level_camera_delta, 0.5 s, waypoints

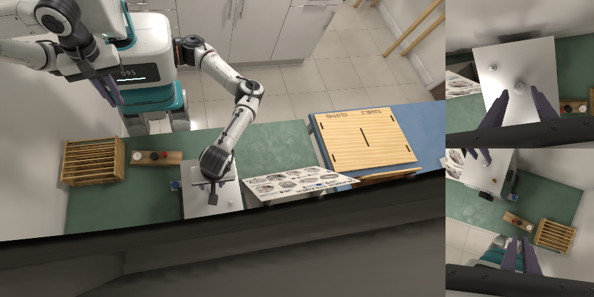R -279 556 377, 6 100 -7, -95 3 -32, 12. L 16 752 173, 0 100 0, -99 0 -15, 54. Base. Camera 1056, 7 92 39, 100 -8 0

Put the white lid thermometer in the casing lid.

R500500500 L446503683500500500504 B500500500
